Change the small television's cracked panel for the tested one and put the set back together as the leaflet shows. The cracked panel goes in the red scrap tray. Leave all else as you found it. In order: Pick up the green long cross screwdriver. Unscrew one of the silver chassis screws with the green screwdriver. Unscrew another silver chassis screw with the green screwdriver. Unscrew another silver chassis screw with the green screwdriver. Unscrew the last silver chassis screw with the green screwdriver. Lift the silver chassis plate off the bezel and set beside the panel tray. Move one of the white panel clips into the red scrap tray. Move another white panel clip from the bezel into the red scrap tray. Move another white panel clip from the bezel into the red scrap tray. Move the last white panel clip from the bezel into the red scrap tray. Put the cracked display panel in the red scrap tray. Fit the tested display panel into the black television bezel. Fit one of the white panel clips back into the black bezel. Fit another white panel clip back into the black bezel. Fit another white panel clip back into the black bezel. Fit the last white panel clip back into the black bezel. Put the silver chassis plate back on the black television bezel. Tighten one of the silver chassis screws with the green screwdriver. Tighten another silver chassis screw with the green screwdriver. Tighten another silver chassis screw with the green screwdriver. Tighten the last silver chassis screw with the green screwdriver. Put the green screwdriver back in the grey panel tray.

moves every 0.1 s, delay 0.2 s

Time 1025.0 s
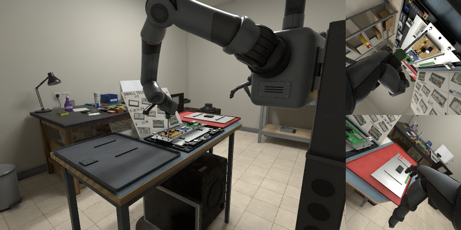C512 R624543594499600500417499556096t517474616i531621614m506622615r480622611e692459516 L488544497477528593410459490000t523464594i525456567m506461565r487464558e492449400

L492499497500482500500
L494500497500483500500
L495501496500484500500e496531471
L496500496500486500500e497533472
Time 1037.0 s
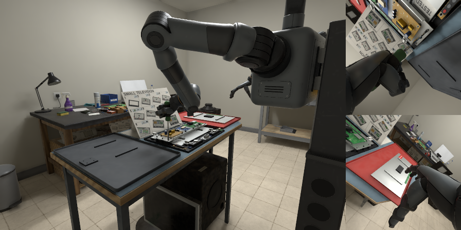C512 R624543594499600500417499556096t517474616i531621614m506622615r480622611e692458516 L474547478405528485502459409000t523464594i525456567m506462565r487464558e487465404

L501502508500518500500e501502478
L501502506499514500500e501503482
L500502503500508500500
L500502501500503500500
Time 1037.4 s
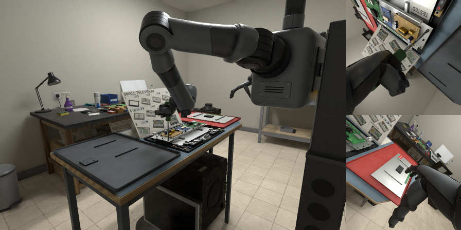C512 R624543594499600500417499556096t517474616i531621614m506622615r480622611e692459516 L474547482405528511477458412000t523464594i525456567m506462565r487464558e487468392

Lm500497499r500498502
Lm500495500r500497503
L500502499500501500500r500496504
L501502501500506500500r500496504
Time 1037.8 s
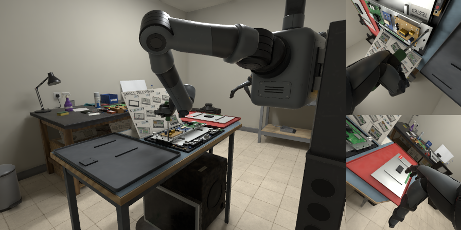C512 R624543594499600500417499556096t517474616i531621614m506622615r480622611e692459516 L474547483405528516473458413000t523464594i525456568m506461566r487463559e487469390

L502501504500511500500m500497497
L503501506500516500500m500499495r500498503
L504502507500519500500
L505501507500520499500m500502497r500502499
